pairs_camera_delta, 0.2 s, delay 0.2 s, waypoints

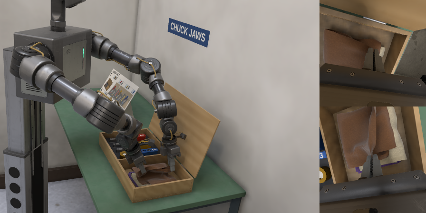R -77 287 1482, 28 78 56, 41 43 -80, 3. L 56 285 1518, 9 96 28, 43 22 -87, 2. Base. Camera 880, 12 -93 -35

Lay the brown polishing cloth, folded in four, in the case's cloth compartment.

R: position x=+4 y=+4 z=-9 rotation rx=-0.2 ry=-0.1 rz=+0.0 grip=+32 | L: position x=+4 y=+3 z=-7 rotation rx=-0.4 ry=+0.2 rz=+0.3 grip=+33 | base forward=+0 left=+0 turn_left=+0.0
